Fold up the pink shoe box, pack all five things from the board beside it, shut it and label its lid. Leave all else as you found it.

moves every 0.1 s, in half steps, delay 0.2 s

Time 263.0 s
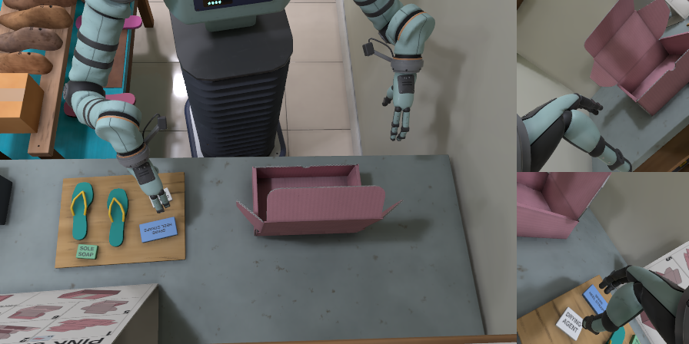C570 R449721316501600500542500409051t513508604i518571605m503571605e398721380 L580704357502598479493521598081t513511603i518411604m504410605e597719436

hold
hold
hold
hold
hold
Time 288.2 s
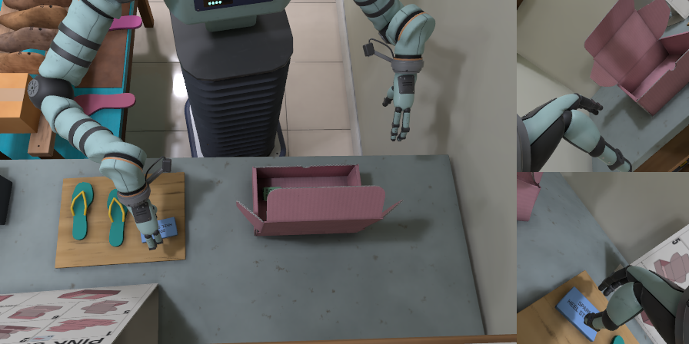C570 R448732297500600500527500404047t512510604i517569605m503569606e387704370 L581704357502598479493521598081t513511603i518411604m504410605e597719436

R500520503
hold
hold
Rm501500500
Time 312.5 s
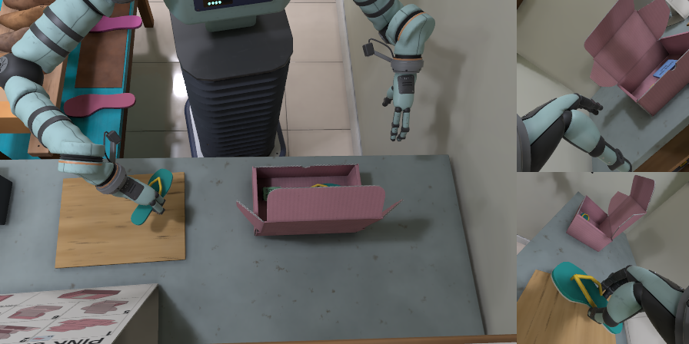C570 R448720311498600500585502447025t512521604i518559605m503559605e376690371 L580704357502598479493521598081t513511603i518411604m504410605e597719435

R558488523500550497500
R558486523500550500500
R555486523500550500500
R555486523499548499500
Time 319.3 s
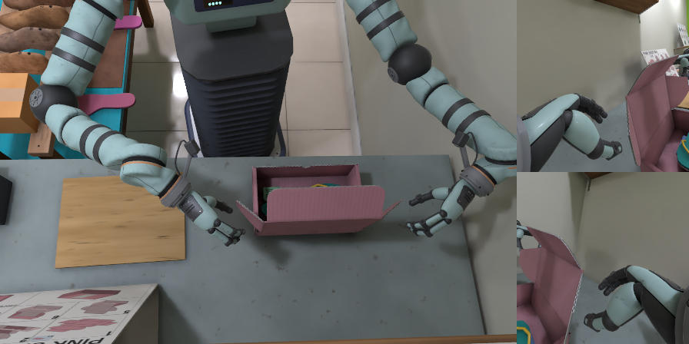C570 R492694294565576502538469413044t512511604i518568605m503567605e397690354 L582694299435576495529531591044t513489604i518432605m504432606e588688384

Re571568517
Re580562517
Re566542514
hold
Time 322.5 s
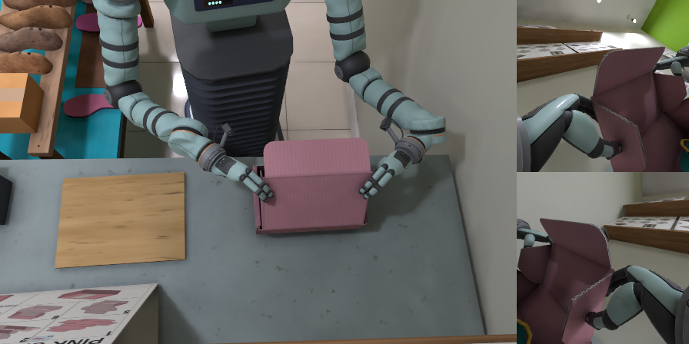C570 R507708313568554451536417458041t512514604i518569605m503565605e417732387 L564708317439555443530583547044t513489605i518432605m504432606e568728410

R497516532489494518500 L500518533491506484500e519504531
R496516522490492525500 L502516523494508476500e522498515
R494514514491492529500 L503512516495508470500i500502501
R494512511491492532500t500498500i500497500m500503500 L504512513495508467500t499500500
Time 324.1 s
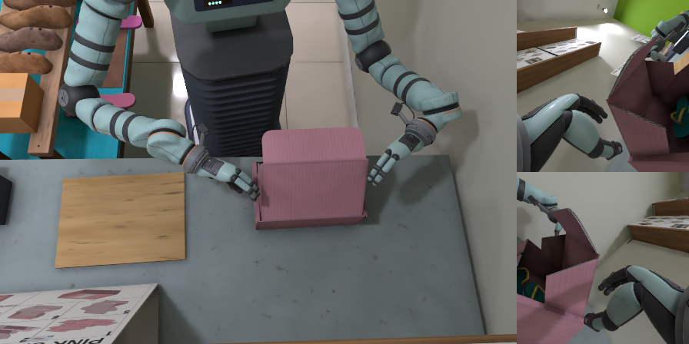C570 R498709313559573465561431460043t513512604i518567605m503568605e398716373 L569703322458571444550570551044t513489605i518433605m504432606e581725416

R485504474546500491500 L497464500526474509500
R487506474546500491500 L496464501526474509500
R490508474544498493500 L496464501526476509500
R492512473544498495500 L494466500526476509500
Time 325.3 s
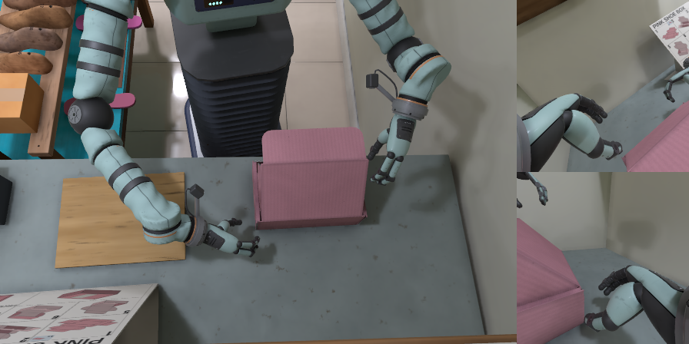C570 R499726295555573540567490427044t513512604i518568605m503568605e414698352 L558685320474592472499529596044t513489605i518433605m504432606e595703401

R497498503 L384494496510490478500e443462425
L386496495511492479500e433456425
L387498494511490479500e422454428
L395498497508490479500e419458436
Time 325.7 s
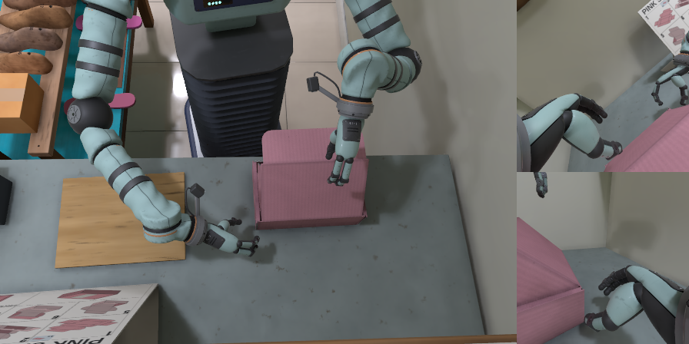C570 R499726295555574540567490427044t513512604i518568605m503568605e414698352 L537684319489597477495522597044t513489605i518433605m504432606e587697389

L435494502504496486500
L477494504
hold
hold
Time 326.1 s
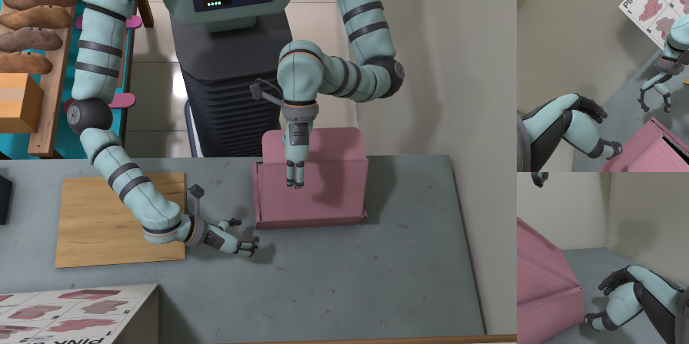C570 R499726295555574540567490427044t513512604i518568605m503568605e413698352 L519684318502598482493518598044t513489605i518433605m504432606e572688375

hold
hold
hold
hold
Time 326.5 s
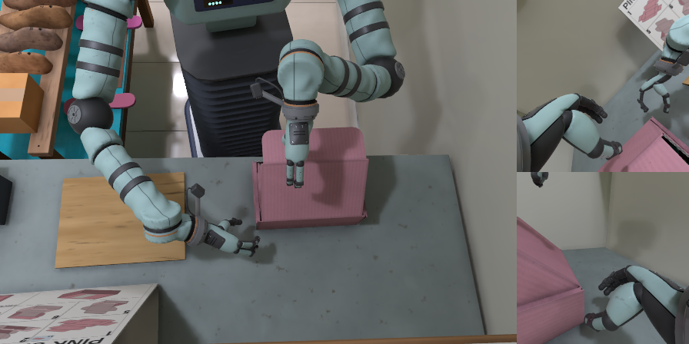C570 R499726295555574540567490426044t513512604i518568605m503568605e413698352 L520685318502598482493518598044t513489605i518433605m504432606e572688376

R501496504
hold
hold
R500496503
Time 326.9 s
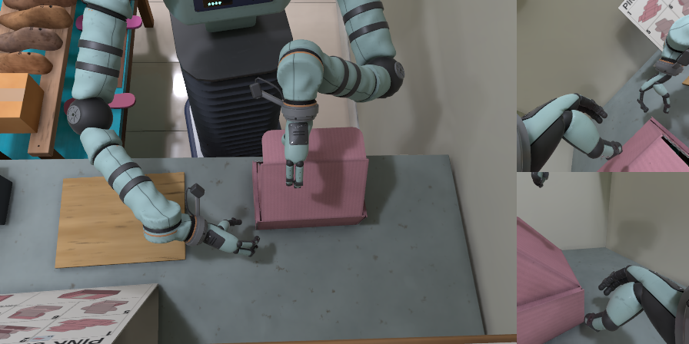C570 R499726295555574540567490426044t513512604i518568605m503568605e413698352 L520685318502598482493518598044t513489605i518433605m504432606e572689376

R505500509 L498502513510500502500t500505500i500494500m500494500
R516508521 L493508528528500502500t500509500i500491500m500491500e510464491
R524510530 L491512541541500504500t500508500e526430487
R525510528 L492512545544498504500e529422490
R521508527 L493514544541498504500e519444494
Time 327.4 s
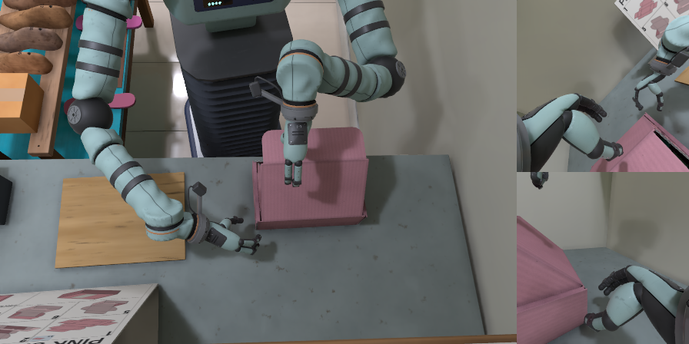C570 R501727298555574539567490426044t513512604i518568605m503568605e413699353 L519686322501600496493504600056t512495605i518426605m504426606e575681374

R517502522 L495518537532500503500
R512498516 L496526522
R505496509 L500532508500500500500
L500532503486500499500
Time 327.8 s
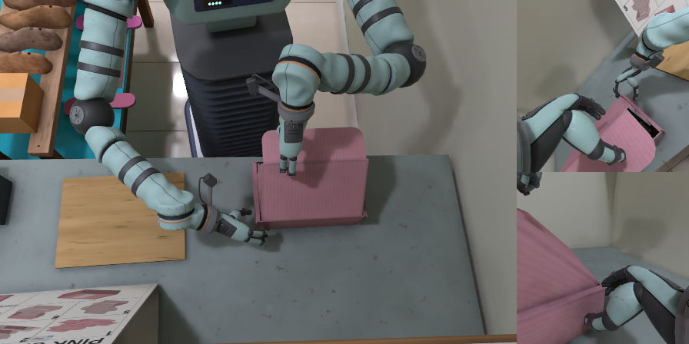C570 R506729303555574539567490426044t513512604i518568605m503568605e413701353 L517691331498598521492479597061t512498605i518424605m504424606e578674374

L500528503470500500500e499568520
L500524503460500498500e499578525
L500524503456500496500
L500524500459500496500
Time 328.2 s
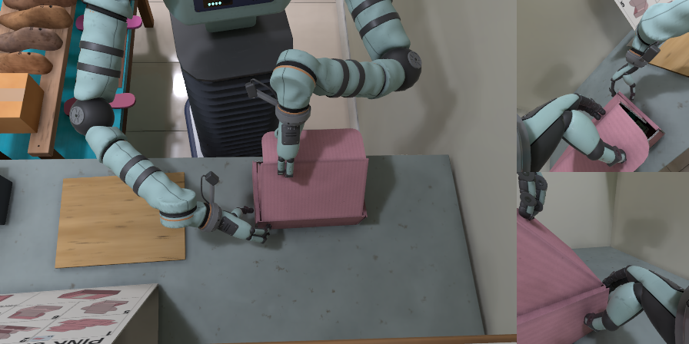C570 R506729303555574539567490426044t513512604i518568605m503568605e413701354 L517698330499600507492493599063t512499604i518424605m504423606e578686378

L500526497463500498500t501497500
Ri501499500 L501528489475500499500t501496500e503544527
L501530480t501495500e498530518
Ri501498500 L502530482494500500500t501494501e501520513
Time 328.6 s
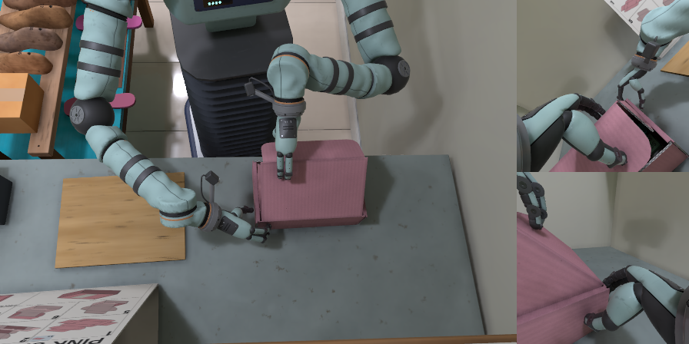C570 R506729303555574539567490426044t513512604i517569605m503568605e413701353 L517704329501598479492521597065t512501604i518424605m504423606e579698384

L502532490492500500500t501494501
L500526497489500499500
Ri500497500 L500510500t501494501
hold
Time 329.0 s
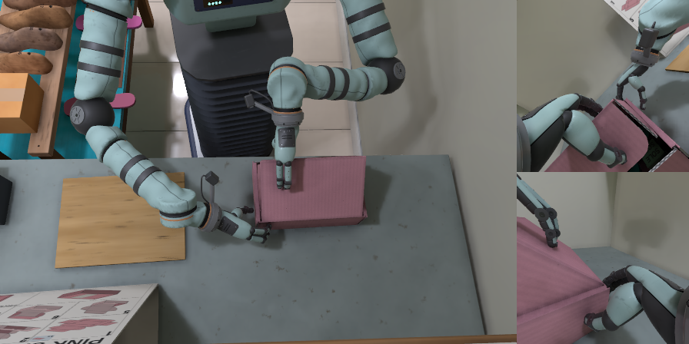C570 R506729303555574539567490426044t513512604i518569605m503568605e413701353 L517710326502597475493525596064t513500604i518424605m504423606e579702386

Lt501494500
hold
L500508506493500498500
Ri500496500 L498524515482498498500
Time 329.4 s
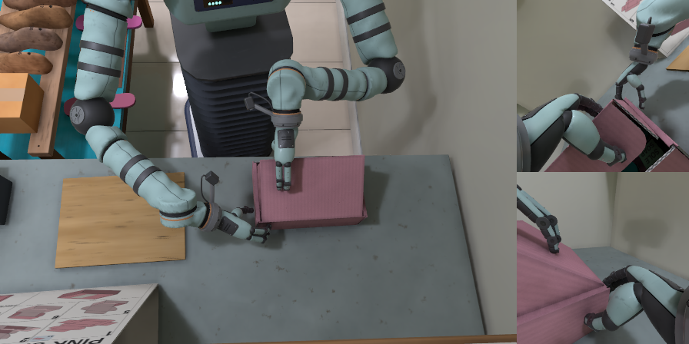C570 R506729303555574539567490426044t513512604i518569605m503568605e413701353 L517711326502596472493528596062t513498604i518424605m504423606e579703387

L497526524487498501500
L498516528507500502500t501496501
L500510524525500501500m500503500
Ri500501500 L501510516534500502500i500504501m499505500
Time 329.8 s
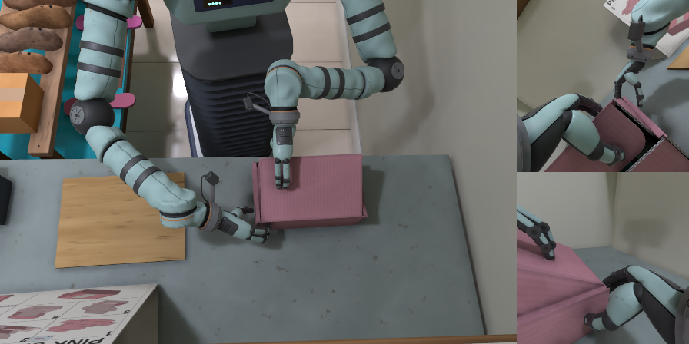C570 R506729303555574539567490426044t513512604i518568605m503568605e413701353 L517715328502593465492536593064t512497604i518421605m504421605e580706390

Ri500502500 L500510508537500502500m499502500e483492483
L498508504540500502500t500496500i500505501m500502500
L500508503538500504500t500494499i500506500m500502500
Ri500501500 L499508501537500502500
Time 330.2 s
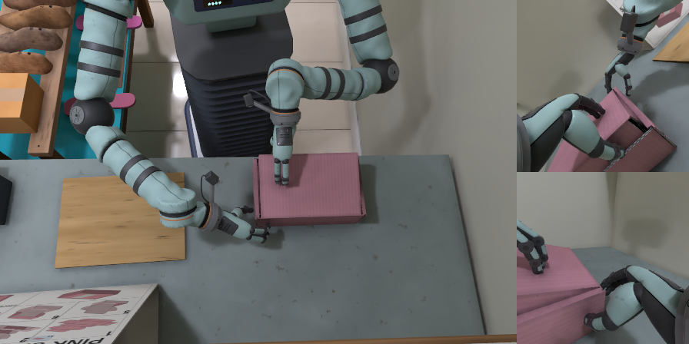C570 R506729303555574540567490426043t513512604i518566605m503568605e413701353 L517718332501599486492514599060t513494605i518423605m503420605e577707389

L499506501528500502500t500498500m500504500
L499500501514500501500t499509500i500496500m500505500
hold
Lm501504501
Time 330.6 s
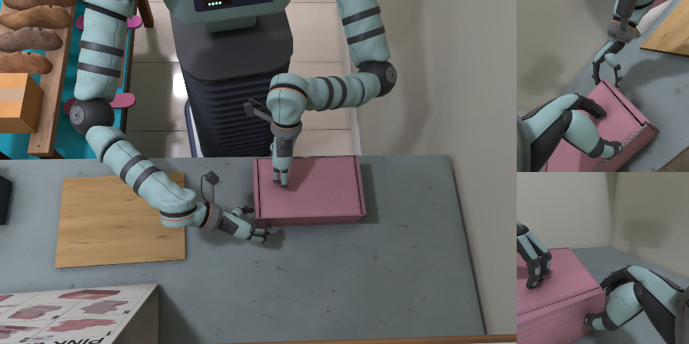C570 R506729303555574540567490426044t513512604i518567605m503568605e413701353 L516720333499599512492488599052t513489604i518428605m503420605e574703385

Lt500503500
Re514514506 Lm500500501
Re526536517 Li500497500m500499500
R501498501e537546523
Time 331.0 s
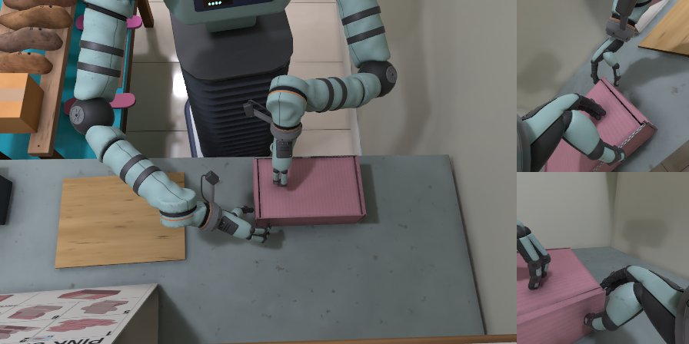C570 R506729303555574539567490426044t513512604i518567605m503568605e413701353 L516720333499599514492486599060t512498605i518425606m504425605e574703384

Re545548527
Re551544527 Li500498499
Re557540527
Re558532526
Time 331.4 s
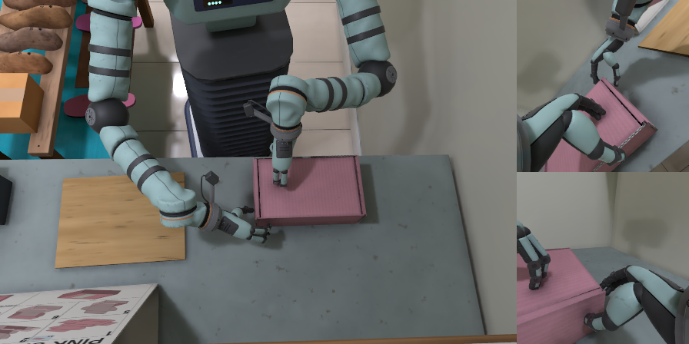C570 R506729303555574540567490427044t513512604i518567605m503568605e420710358 L516720333499599514492486599061t512498605i518424606m504424605e574703384

Lm500499500
hold
Lm499498500
hold
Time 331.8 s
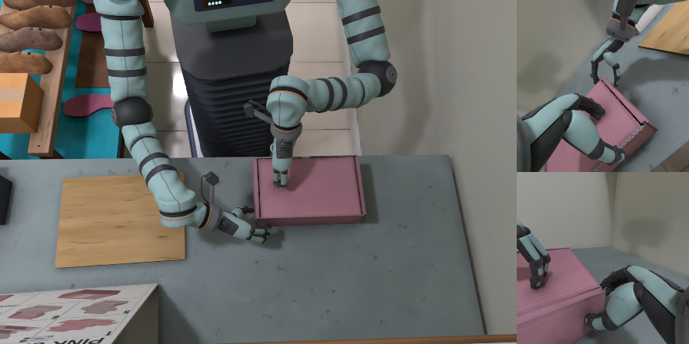C570 R506729303555574540567490426044t513512604i518567605m503568605e430717364 L516720333499599514492486599062t512498605i518422605m504425605e574703384

Li500501501
R491488492499502501500t500504500i500495500m500496500 L501496501t500497500i500506501m500504501
R468464470499504501500t500505500e494480481 L503490503t500496500i500507501m500505501
R451446460494508503500i500495500m500495500 L503484503i500505500m500505500
R452448476483516505500t500504500i500497500m500496500 L504480502499502501500t500496500i500503500m500505500
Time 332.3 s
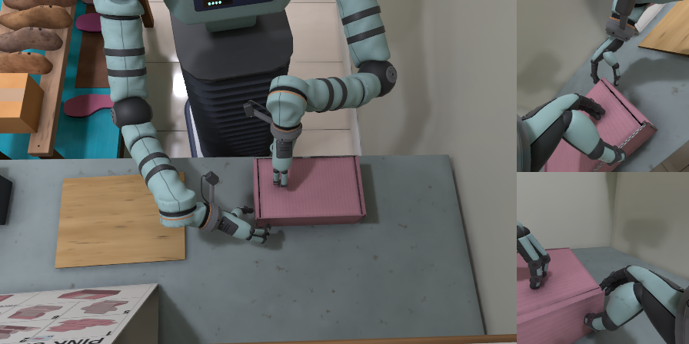C570 R505728302555574539567490426042t513512604i518567605m503567605e429716363 L516720333499599514492486599061t512498605i518423605m503424605e574703384

R460456498471524507500t500504500i500497500m500499500 L511480501496510504500t500496500i500503500m500505500
R467460508465530509500t500499500i500499500 L528482499490524506500t500496500i500504500m500505500
R468462512464530511500t500502500i500497500m500499500 L546484497482536510500t500496500m500505500
R468466515465530512500t500500501i500501500 L553486496480540510500t500496500i500504500m500506500
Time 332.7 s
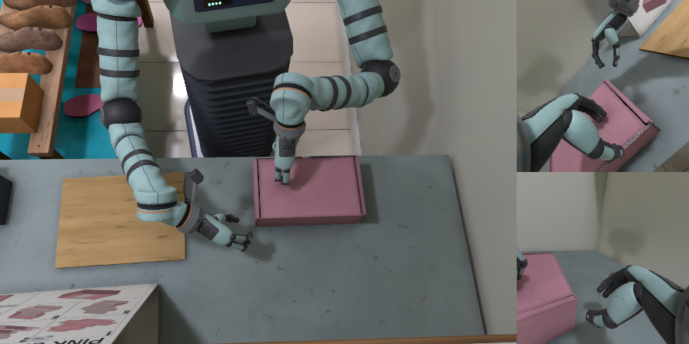C570 R494717296556581518556480419031t513518604i518561605m503562605e421717365 L518716332497599512498488599049t513492605i518430606m503432606e578703386

R462470515467528511500i500501500 L556486493480540510500t500496500i500505500m500506500
R451474517471526510500 L557486492481542512500t500496500i500505500m500506500
R436482522478522509500e476526543 L556486493480542510500t500496500i500506500m500506500e532522551
R419492529486514505500 L551486494480542510500t500496500i500506500m500506500e523520547
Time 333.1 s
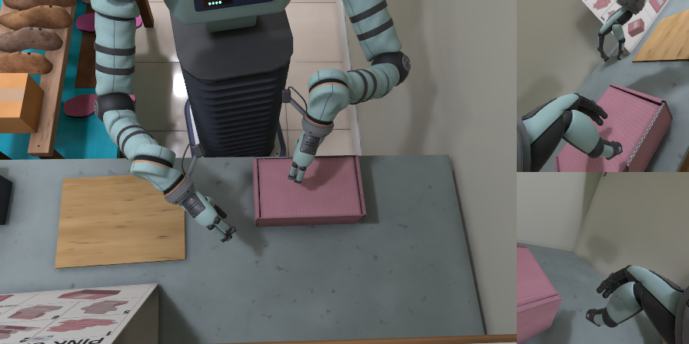C570 R487711297550586488541464416031t513518605i518561605m503561605e417721371 L528714331492600500524502597040t513489605i518434606m503438606e586707395

R407498534491510505500t500500499 L548486494480540510500t500495500i500506500m500506500e519514537
R399500534494510505500 L550486493480540510500t500495500i500506500m500506500e515508529
R399502534494510505500 L553486493480542510500t500495500i500507500m500506500e512504519
R400502535494510505500 L553484493480542510500t500495500i500507500m500506500
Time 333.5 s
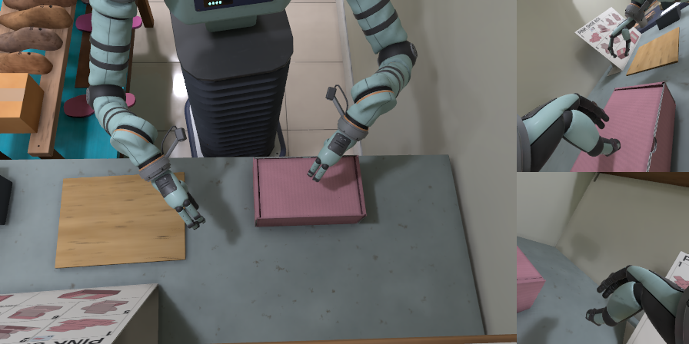C570 R470709302544585471532455417031t513518605i518561605m503561605e407726381 L540711329482598489552519583028t513484605i518441606m503445606e592711405

R402504534496510504500 L554486495481542512500t500494500i500507500m500506500
R400504533494510503500 L554484495480542510500t500494500i500507500m500506500
R400504533494510505500e453494574 L543486494483534508500t500494499i500507499m500506499
R400504533494510505500e460492573 L521492497491518505500t500494499i500507499
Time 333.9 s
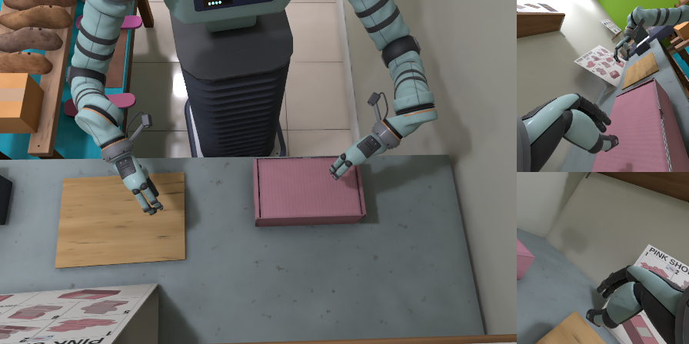C570 R445710310538585462526451417031t513518604i518561605m503561605e390726399 L552707327467593482575537555013t513477605i518450606m503453606e595709408

R402504534493510504500e465488574 L506496500t500495500
R400502535493510504500e466484576 Lt500496500m500501500
R397502535496510504500e472482573 Lt500496500
R397504535494510505500 Lt500495500
